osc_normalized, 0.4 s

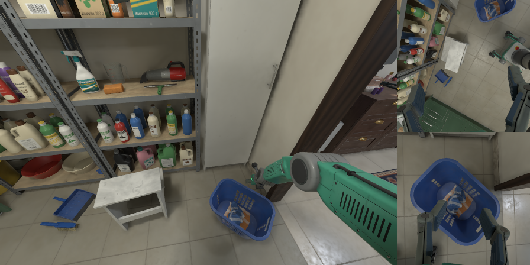R 624 -334 581, 42 -3 -91, -8 -100 0, 55. L 465 162 1409, 24 2 -97, -68 -71 -19, 116. Base. Head 0 39. Camera 130 -1 1382, 78 0 -63, 0 -100 0

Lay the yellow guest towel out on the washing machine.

[0.000, 0.002, 0.001, 0.000, 0.000, 0.000, 0.05, 0.130, 0.259, -0.229, 0.229, -0.170, -0.720, -1.00, 0.000, 0.000, 0.000, 0.000, 0.000]
